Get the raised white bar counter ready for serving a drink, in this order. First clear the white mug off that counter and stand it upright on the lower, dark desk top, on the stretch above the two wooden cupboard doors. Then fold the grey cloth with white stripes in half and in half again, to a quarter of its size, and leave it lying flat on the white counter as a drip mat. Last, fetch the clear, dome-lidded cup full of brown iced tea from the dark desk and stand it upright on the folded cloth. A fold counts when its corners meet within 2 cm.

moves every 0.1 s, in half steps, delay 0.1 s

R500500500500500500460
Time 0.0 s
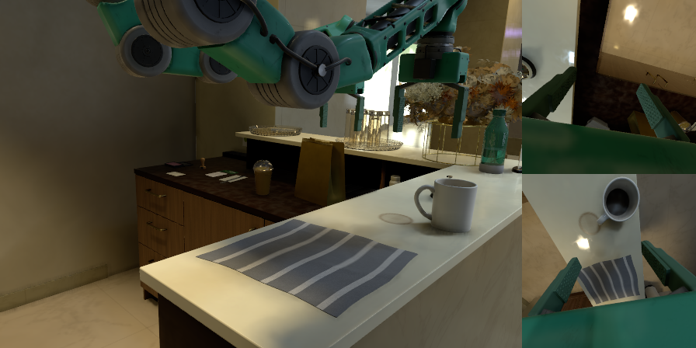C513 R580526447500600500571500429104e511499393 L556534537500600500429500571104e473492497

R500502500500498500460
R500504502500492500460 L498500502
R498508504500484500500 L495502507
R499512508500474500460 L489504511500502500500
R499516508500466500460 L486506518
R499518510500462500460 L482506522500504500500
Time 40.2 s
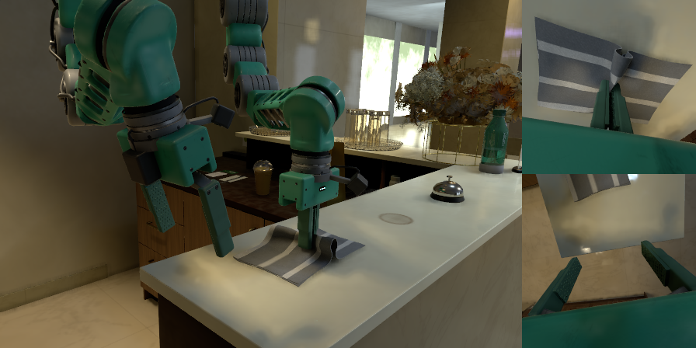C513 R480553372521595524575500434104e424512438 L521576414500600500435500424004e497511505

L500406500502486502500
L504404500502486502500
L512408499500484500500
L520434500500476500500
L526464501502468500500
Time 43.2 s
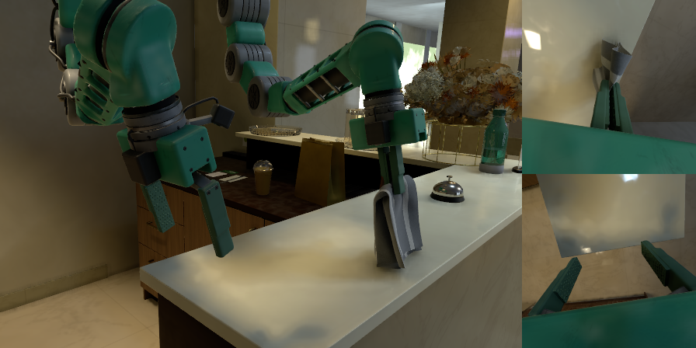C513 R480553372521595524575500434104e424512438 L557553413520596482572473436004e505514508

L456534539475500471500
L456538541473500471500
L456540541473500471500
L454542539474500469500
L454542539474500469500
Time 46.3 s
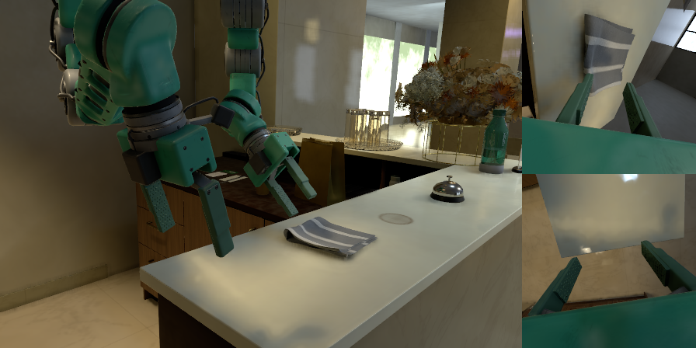C513 R480553372521595524575500434104e424512438 L523562435553570453553429454050e486528561

L488486465525500529500
L490486465525500529530
L492488467525500529500
L495494470525500529500
L502506478525500529500
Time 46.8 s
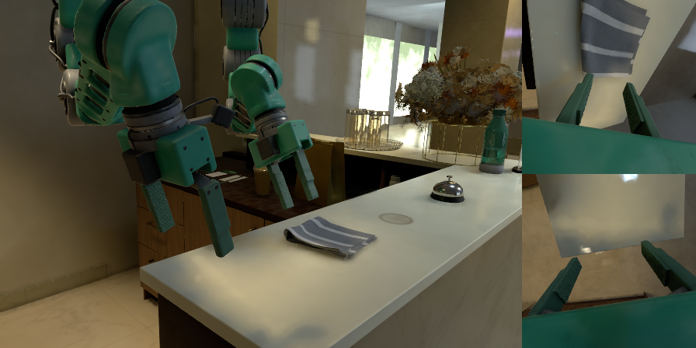C513 R480552372521595524575500434104e424512439 L520559426533590471567456441051e487527538

L506514479527500529500
L510522483525500529500
L512524485525500529500
L513528489523500528500
L509528491521500524500
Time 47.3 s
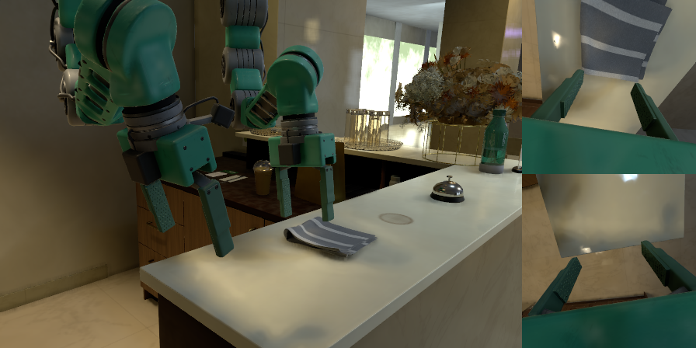C513 R480553372521595524575500434104e424512439 L522564422509599493574489434080e493521518

L508542495514500515500
L504554498
L500552500
L500536500498500500500
L502518500
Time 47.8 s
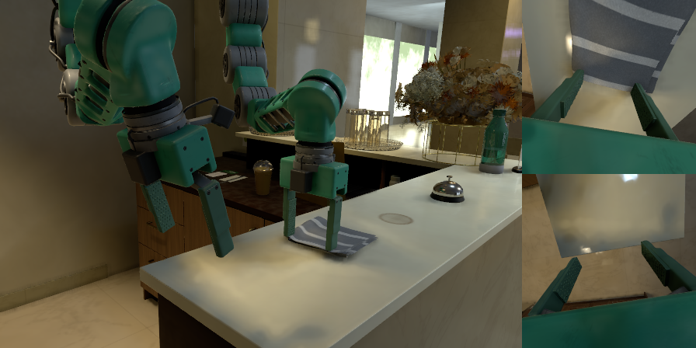C513 R480553372521595524575500434104e424512439 L523573421500600501575501434080e497519511

hold
L500496502
L500484502
L502462504
L507442507502500498524
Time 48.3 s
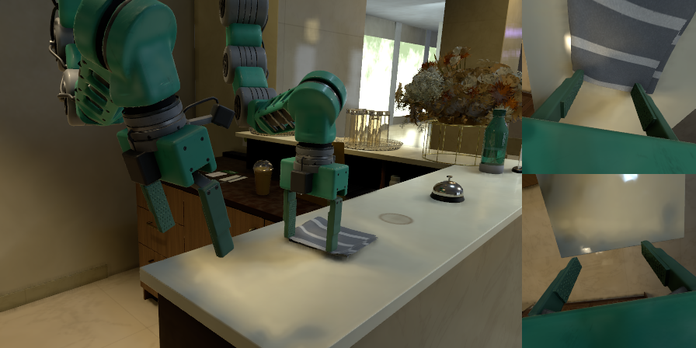C513 R480553372521595524575500434104e424512438 L523573421500600500575500434080e497519511

L523430524507500493500
L539428542515500488500
L546438549517500486500
L541450546515500488500
L530466535513500491500
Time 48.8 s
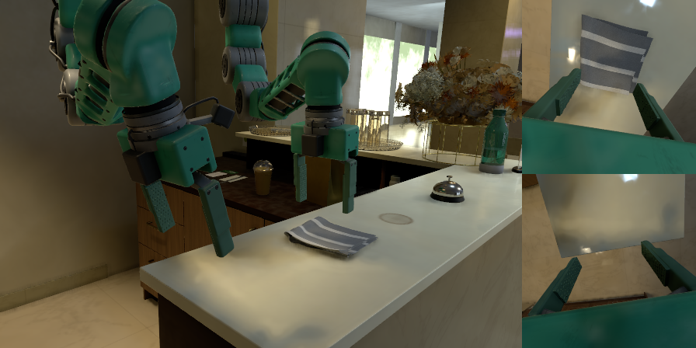C513 R480553372521595524575500434104e424512438 L531557429508599508575500434093e498515511

Re500502500 L521478522509500493500e502478502
L511490509
L504496504
hold
hold
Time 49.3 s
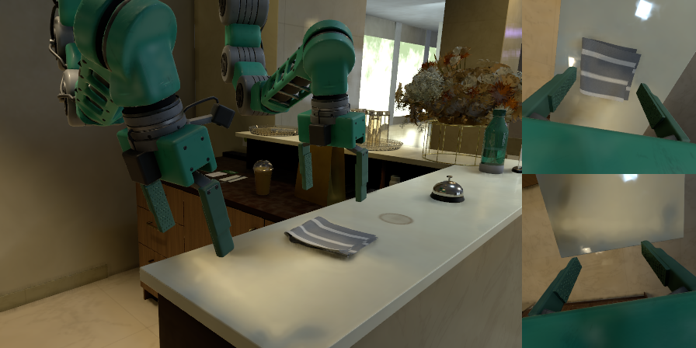C513 R480553372521595524575500434104e424512438 L534553433511599513575500434104e498512512

hold
B497502502
B487509509
B474518517
B462526524
B456531529
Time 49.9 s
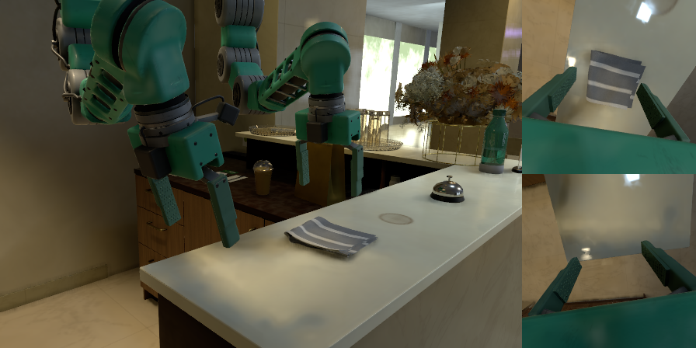C513 R482552381520595525577500437104e424512444 L534553443511598513577500436104e496512519

B456530529
B462526525
B472519518
B486510510
hold
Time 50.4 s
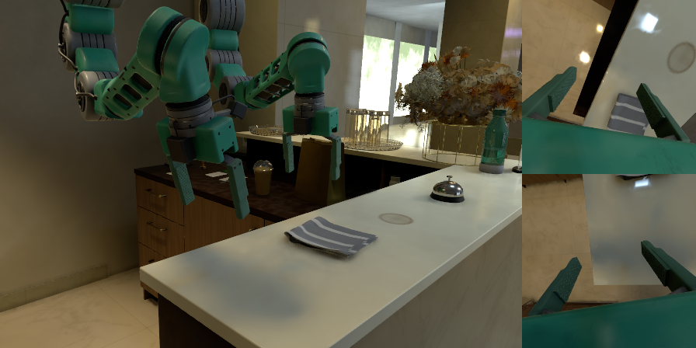C513 R483553405518595527583501444104e420512465 L529553473510598514582500443104e484512546

hold
hold
hold
hold
L511500509500498498500
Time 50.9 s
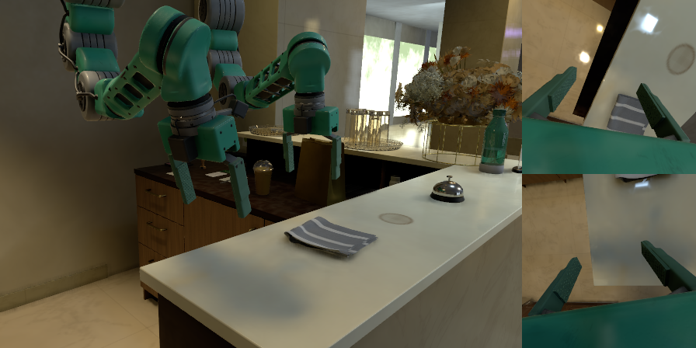C513 R483553406518595526583500444104e420512465 L530553473510598514582500443104e484512547

L523500522498498496500
L545502541495496494500
L565502559493494493500
L581504574493490489500
L587504579493490487500
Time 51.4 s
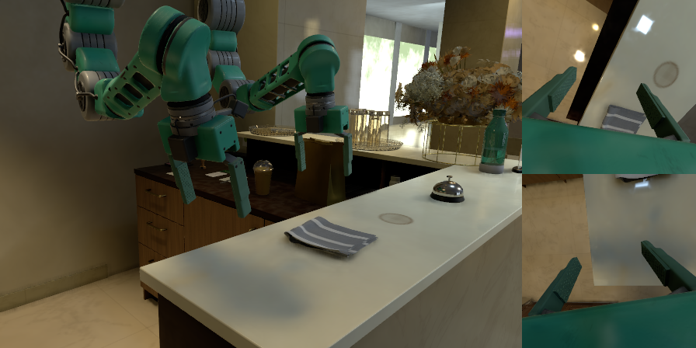C513 R483553406518595527583500444104e420512465 L540553482514598511584494446104e484514553

L587504579491490487500
L592502582491490487500
L588502585493490487500
L582500588493490487500
L576500590493490487500
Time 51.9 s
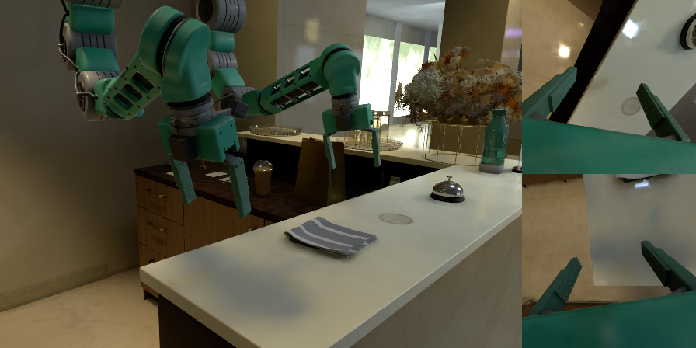C513 R483553406518595527583500444104e420512465 L562554503523597505587481455104e484519563

L573500597493488487500
L565502601499488488500
L560500608505488487500
L553500613511486489500
L547500618515486488500
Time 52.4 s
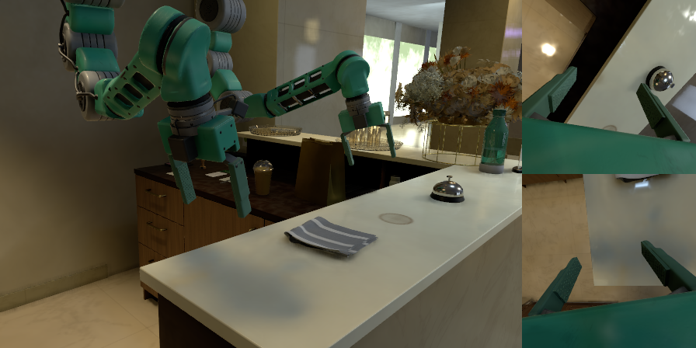C513 R483553406518595527583500444104e420512465 L579554528533594506589471464104e482522571

L539498620517486488500
L533498621517486488500
L530498623517486490500
L528498624515486490500
L522500624515486490500
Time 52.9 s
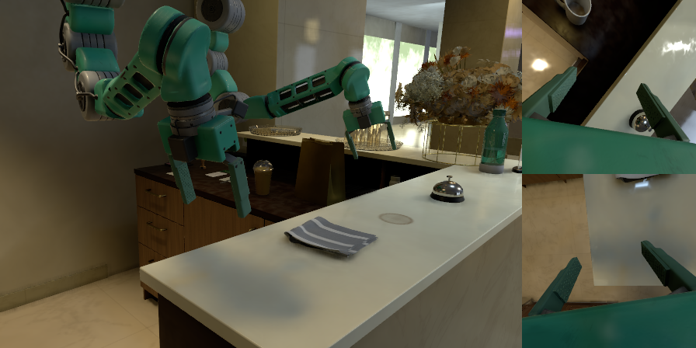C513 R483553406518595527583500444104e420512465 L587554555539590521590468470104e478524576

L514500625517486488500
L504502626519486488500
L494506625519484490500
L479510623517484494500
L467514620518482500500
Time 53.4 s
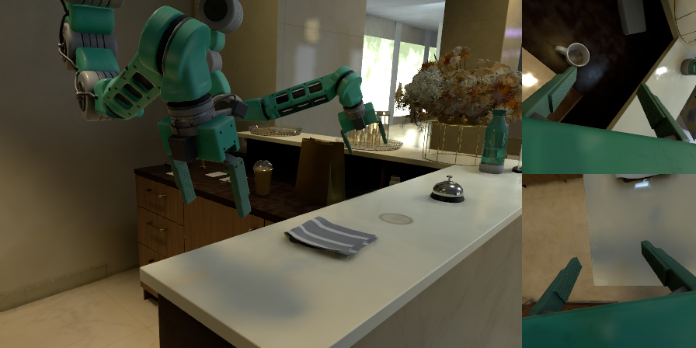C513 R483553406518595527583500444104e420512465 L590555589543581539590463477104e473525579

L453518618517482506500
L444520611517480510500
L431522604517480512500
L420526597518480514500
L414528592516480514500
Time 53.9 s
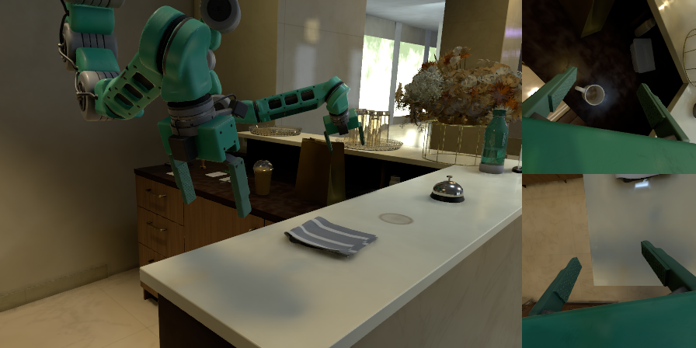C513 R483553406518595527583500444104e420512465 L576559617530577556595472487104e465526580

L411528588516480514500
L413526586515482512500
L411526586515482512500
L411528586515480512500
L411526584515480512500
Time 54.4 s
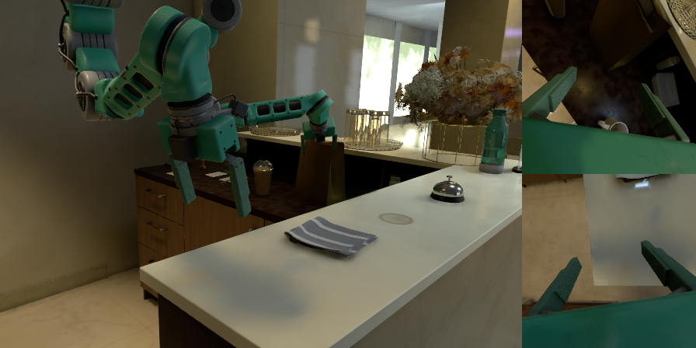C513 R483553406518595527583500444104e420512465 L557566638514572568598483499104e455525578

L411526584516482514500
L409526584516482514500
L409526584515480512500
L411526584515480512500
L413532584516480514500
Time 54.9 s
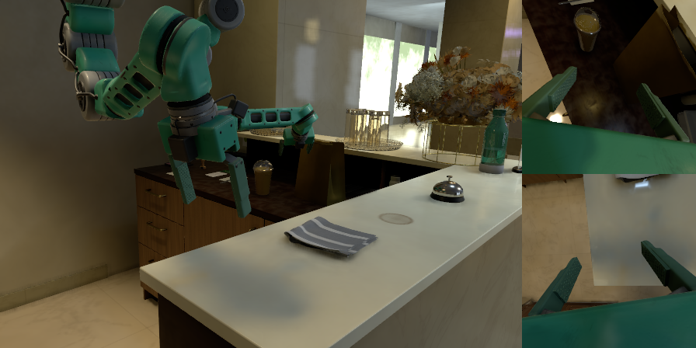C513 R483553406518595527583500444104e420512465 L534572659495563577599493513104e451525573

L420542581516482514500
L435554569511486509500
L450568560507492505500
L469580548
L482588538
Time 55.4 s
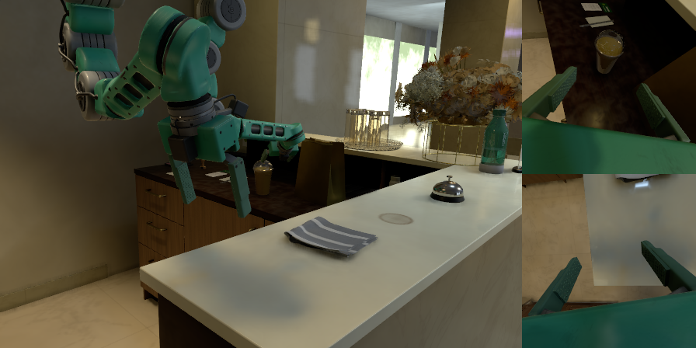C513 R483553406518595527583500444104e420512465 L515586679478554582597500526104e456528571

L489592531
L493586527
L498568520500500500500
L500544514
L503522506
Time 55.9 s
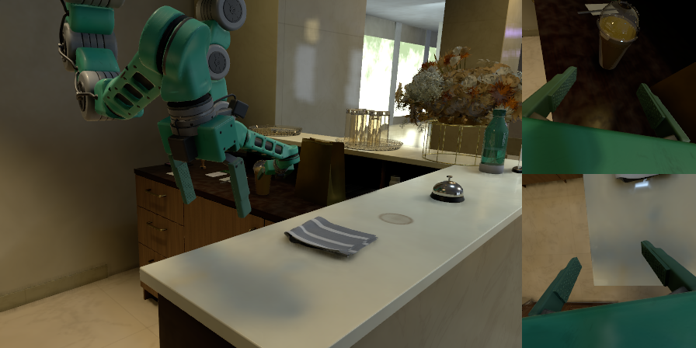C513 R483553406518595527583500444104e420512465 L513605686478553582597500526104e464530576

L500510500
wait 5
L502500500
hold
hold
hold
L497504510
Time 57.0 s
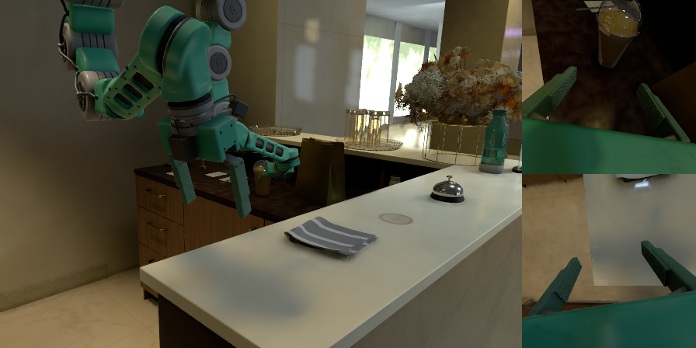C513 R483553406518595526583500444104e420512465 L513607686478553582597500526104e465531578

L493508525
L485516550
L481524566
L476528579502500500500
L477528583
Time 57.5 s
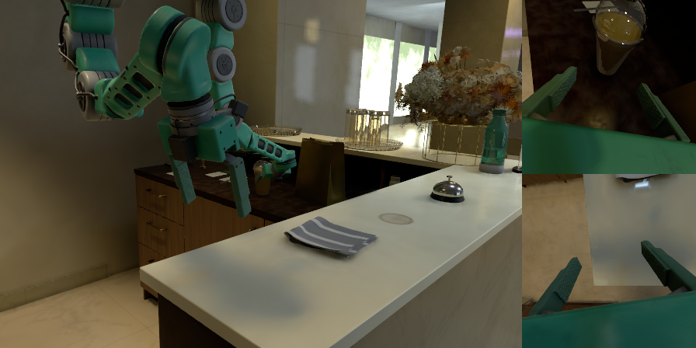C513 R483553406518595527583500444104e420512465 L510610695478553582597500526104e469531582

L476522579
L480516573
L481514568
L483512564
L486506554
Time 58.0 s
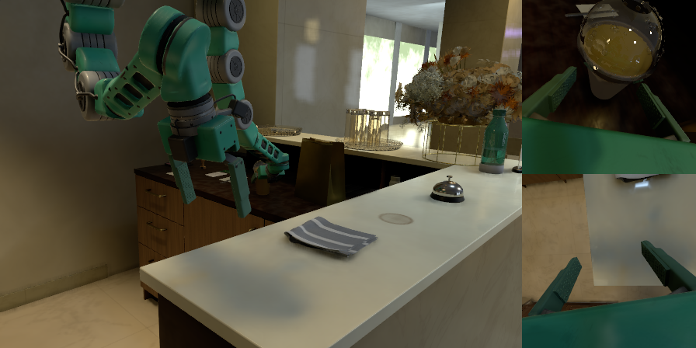C513 R483553406518595527583500444104e420512465 L505616716478552582597500526104e478530596

L490504535
L494504517
hold
hold
hold
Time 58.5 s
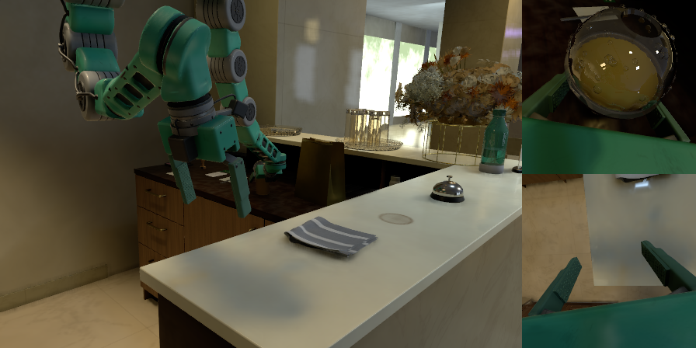C513 R483553406518595527583500444104e420512465 L503617723478553582597500526104e480528603

L500498500500500500465
hold
L500500500
hold
hold
hold
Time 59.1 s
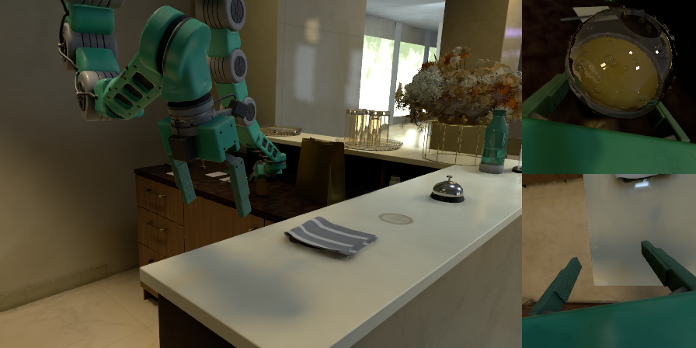C513 R483553406518595526583500444104e420512465 L503617723478553582597500526101e480528603

hold
hold
hold
hold
hold
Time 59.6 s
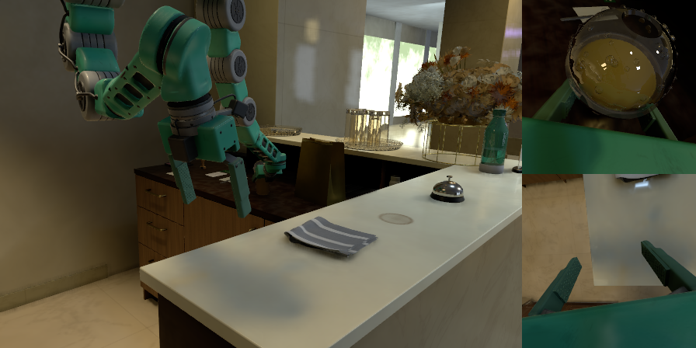C513 R483553406518595526583500444104e420512465 L503617723478553582597500526078e480528603

hold
hold
L500500500500500500494
hold
hold
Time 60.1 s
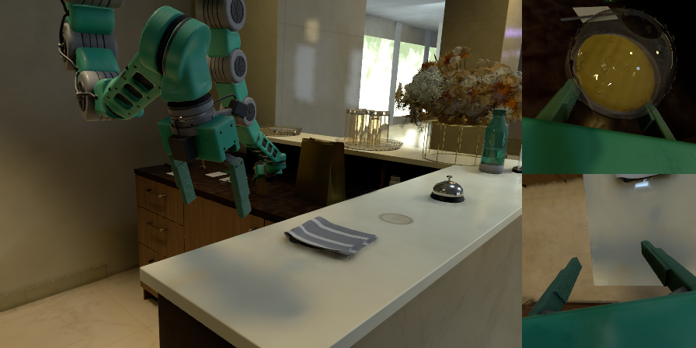C513 R483553406518595526583500444104e420512465 L503617723478553582597500526074e480528603

hold
hold
hold
L502490498
L502478496
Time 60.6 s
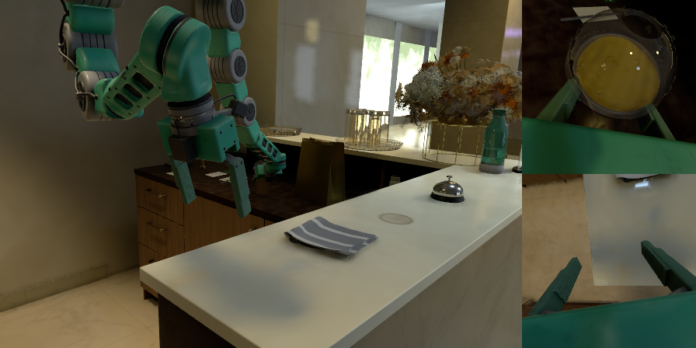C513 R483553406518595526583500444104e420512465 L503617723478553582597500526073e480528603

L505462491500500500500
L507450489
L507442473500502500500
L507438457500504500500
L512434442502506500500
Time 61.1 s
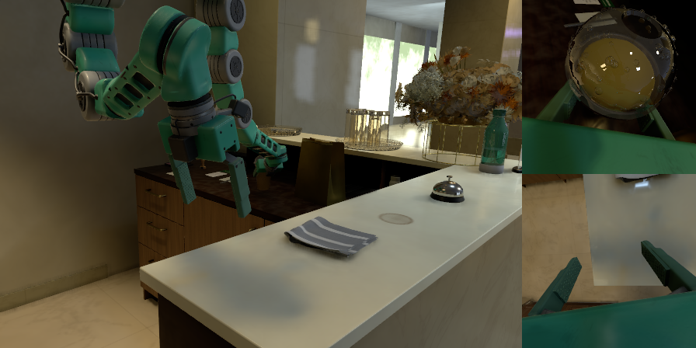C513 R483553406518595526583500444104e420512465 L504609719478554582597500526073e476529595

L517430434502508500500
L524428427502510500500
L534428426502512500500
L548430424502516500500
L559432429502520500500
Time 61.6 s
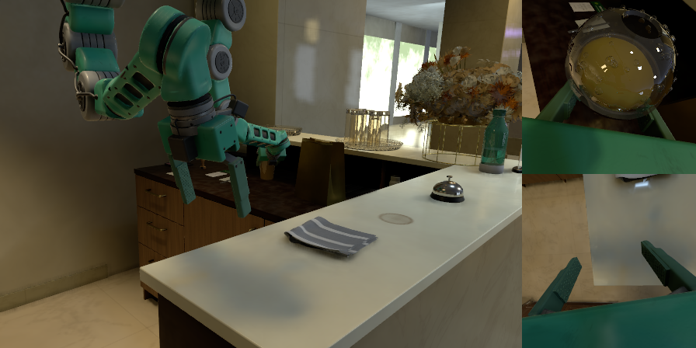C513 R483552406518595526583500444104e420512465 L508592701485554583598500518073e465529576

L571436432502524500500
L579440435502526500500
L584442436502526500500
L586442436500526500500
L586442436500526500500
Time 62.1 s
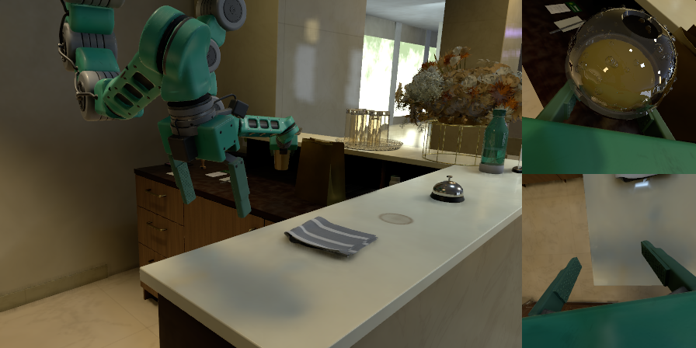C513 R483553406518595526583500444104e420512465 L525577684501554584600500499073e455526569

Re500502500 L587444434502526500500e481484508
L585446432502526500500
L585448428502526500500
L582452427502528500500
L582454423502528500500
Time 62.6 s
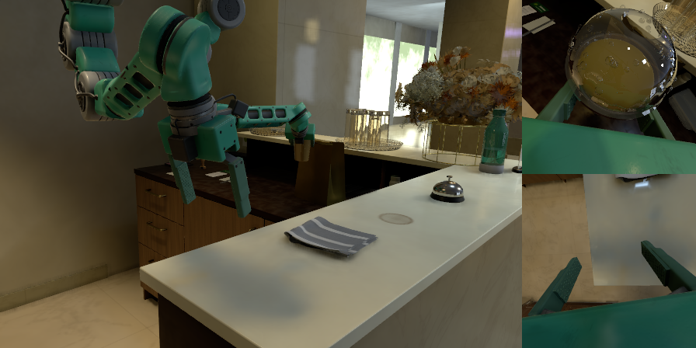C513 R483552406518595526583500444104e420512465 L544565668518554582598500479073e450523571

L580456419500528498500
L579458413500528498500
L577460409502528500500
L572466408502528500500
L572468406500528498500
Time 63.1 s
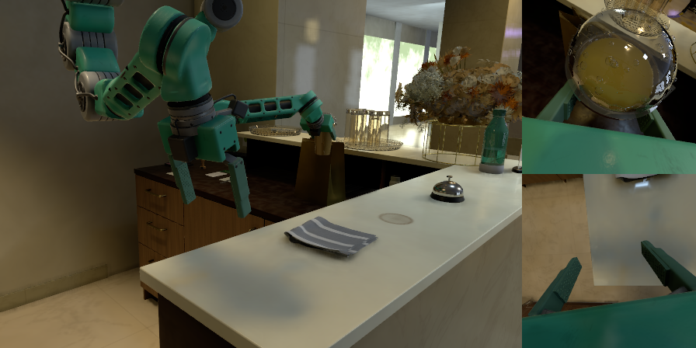C513 R483553406518595526583500444104e420512465 L563555648537554576590500457073e448522576

L570470404500528498500
L568472402500528498500
L567472398502528500500
L565472396502530500500
L561474395500530498500
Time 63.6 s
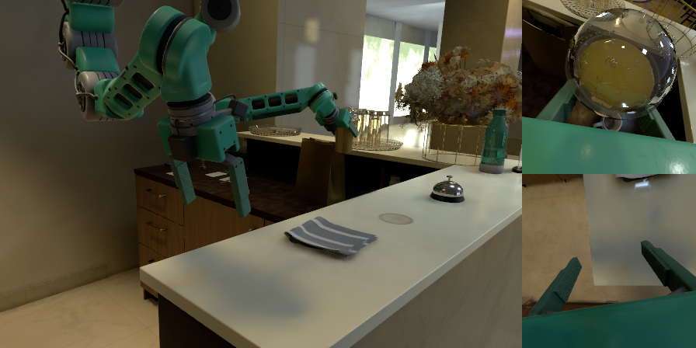C513 R483553406517595526583500444104e420512465 L581548621555554564576500435073e452522580

L552478392500528498500
L546480388500528498500
L540482385500528498500
L533484384500528498500
L527488380502528500500
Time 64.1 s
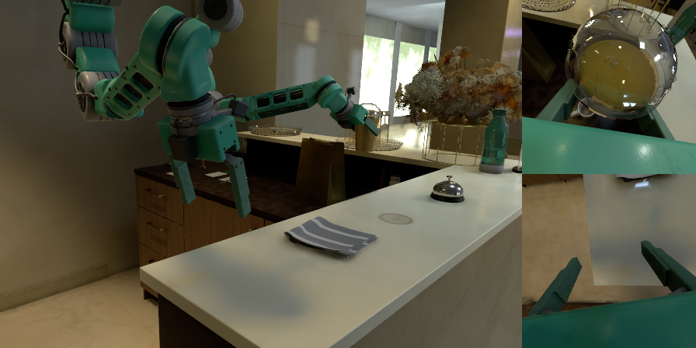C513 R483553406518595526583500444104e420512465 L593543594569553549558499419073e458523582

L521488379500526500500
L513492382500526498500
L507492381500526498500
L503496379500526500500
L499496377500524500500
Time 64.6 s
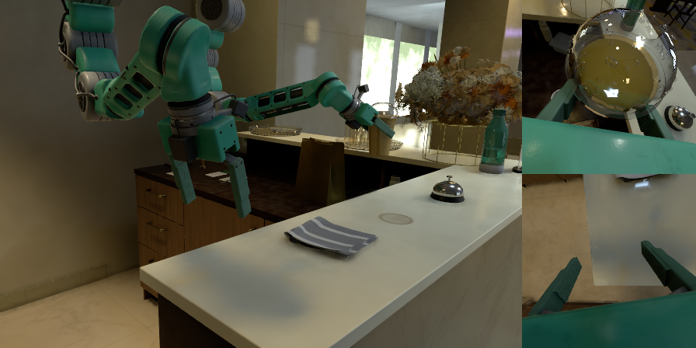C513 R483553406518595526583500444104e420512465 L597541564578553532538500408073e463523583

L499496377500524498500
L497498378500526498500
L495496380500526498500
L493496378500526500500
L488496377500526500500
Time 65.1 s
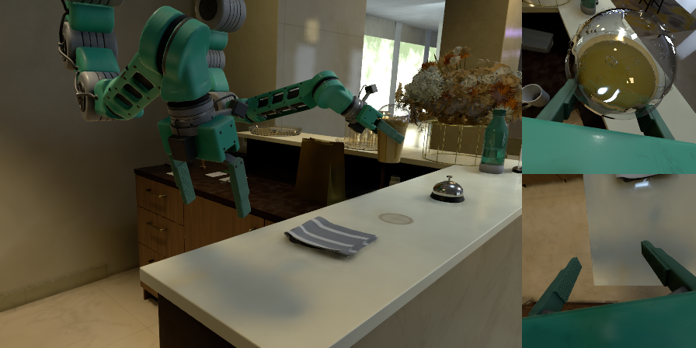C513 R483553406518595526583500444104e420512465 L596541534583553515518500402073e468524580

L485496381500524498500
L479498386500524498500
L476498388498524500500
L470498395498524500500
L465498401500522498500
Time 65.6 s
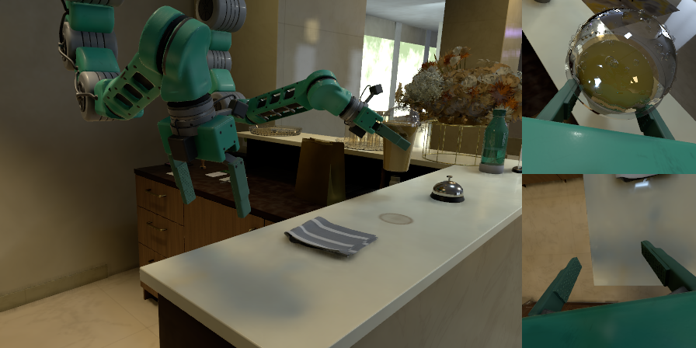C513 R483553406518595526583500444104e420512465 L591541505585553498497500400073e474523574

L460500410500520498500
L459498416500518500500
L453498417500518500500
L449498419500518500500
L445500424500518500500
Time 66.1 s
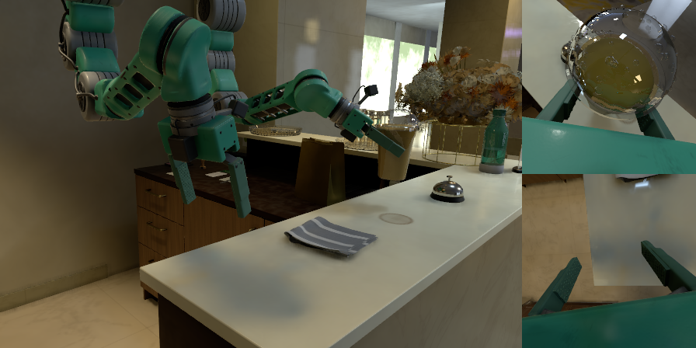C513 R483553406518595526583500444104e420512465 L581541482583553483480500402073e475523569

L446500427500518498500
L444498428498518498500
L442500428498518500500
L440500428500518500500
L440500430500516500500
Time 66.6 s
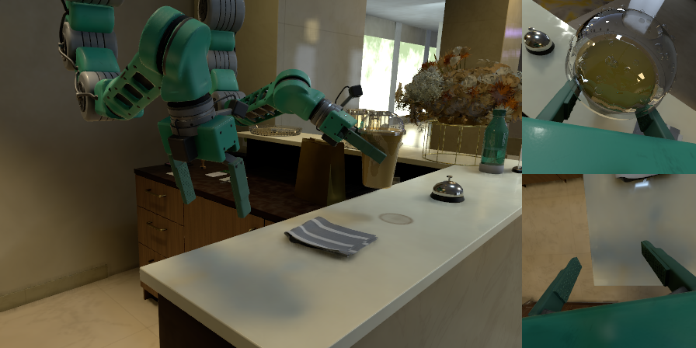C513 R483553406518595526583500444104e420512465 L567542463580553470465500406073e475523566

L440500430500516500500
L440500430500518500500
L440498428500518498500
L440500428498518500500
L442504432498516500500
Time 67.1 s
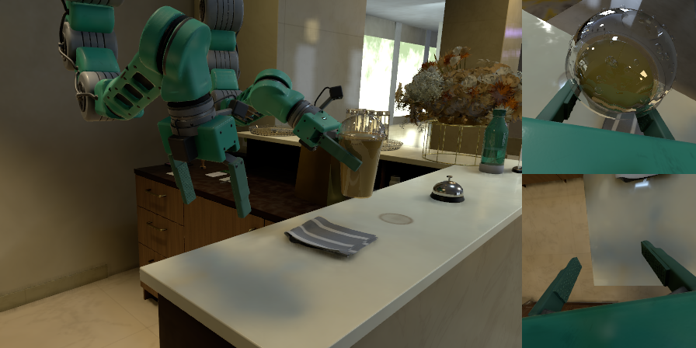C513 R483553406518595526583500444104e420512465 L551543446575553460452500412073e475522560

L447512437500514500500
L456524448500512500500
L466530462500510500500
L479538476500508500500
L489540487
